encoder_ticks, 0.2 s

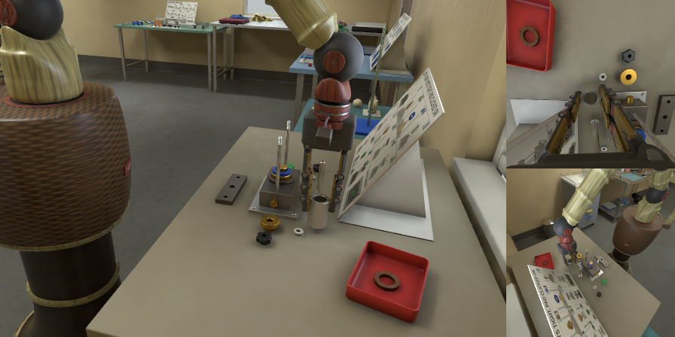R joints 23 37 29 70 0 44 -96, 658 -259 870, 0 0 -100, -96 28 0, 38. Torso joints 256. Base. Camera 495 -913 1263, 4 89 -44, 100 -3 3
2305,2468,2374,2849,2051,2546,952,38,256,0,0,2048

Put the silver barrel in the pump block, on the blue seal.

2288,2425,2361,2868,2050,2583,969,28,256,0,0,2048
